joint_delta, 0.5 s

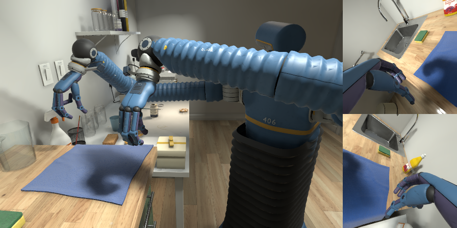R joints 91 52 -48 91 -111 94 -158, 823 -414 322, -6 0 -100, 99 14 -6, 45, tips 15 5 144, 24 64 142, 6 65 142, -9 31 71. L joints 119 16 -88 92 75 -102 96, 758 -78 326, -4 -2 -100, -90 -42 5, 45, tips 15 -5 143, 23 -64 142, 6 -64 142, -10 -65 137. Torso joints 222. Camera 1016 381 585, -60 -72 -36, -76 65 -3

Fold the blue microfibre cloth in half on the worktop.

R487438473401470442434476t500516501i499495499m500495499r500500499 L500411444459539488656478t500485501i499505499m500504500r500502500
